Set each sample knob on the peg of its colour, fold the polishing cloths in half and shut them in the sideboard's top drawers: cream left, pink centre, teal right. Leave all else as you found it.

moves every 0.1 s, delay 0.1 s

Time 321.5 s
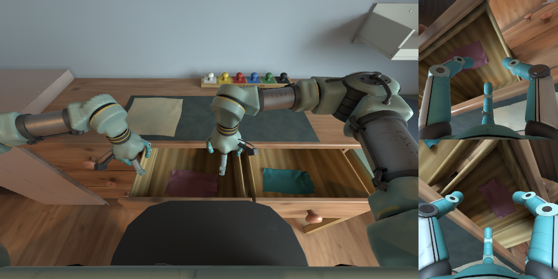C550 R510621331500600500407500464093t500445647i547527646m453527647e580554324 L433625329501600503400501502057t500537647i531482647m469482647e371560292 E500550

R505488502500505500500 L436496498505501499500t500501500i501499500m499499500
R505489502500505500500 L436496497505501499500
R505489502500506500500t500499500i501501500m499501500 L436496497505501499500t500501500i501500500m499500500
R505489503500506500500 L437498497505500499500t500501500
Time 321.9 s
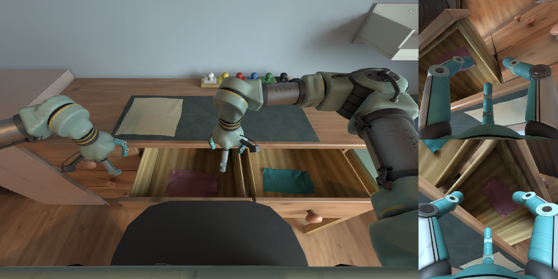C550 R511617332500600500405501469093t500445647i547527646m453527647e581552324 L412624329503600509400503503059t500538647i532481647m468481647e360557274 E500550

R506489504500505500500 L437501497506500499500t500502500i502499500m498499500
R506489504500505500500 L438506496508501498500
R506489505500505500500i501500500 L438510495510501498500t500503500i503498500m497499500
R506490505500505500500 L439515495512501497500t500502500i502499500m498499500
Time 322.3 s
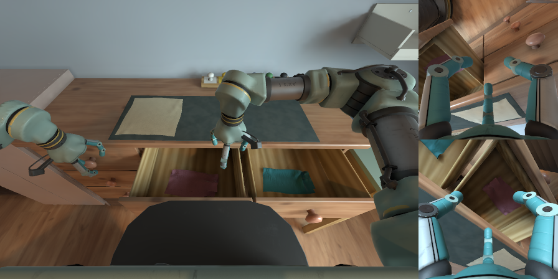C550 R513614333500600500403501475095t500444647i548528646m452528647e583550323 L392625328505599515400505503062t500539647i534480647m466480647e355556258 E500550

R506491505500505500500 L440519495514501497500t500503500i502499500m498499500
R506491506500505500500 L442524495516502496500m498499500
R506491507500505500500t500499500i501501500m499501500 L444527495517502496500t500503500i503498500m497498500
R506491507501505500500 L448531495518502495500
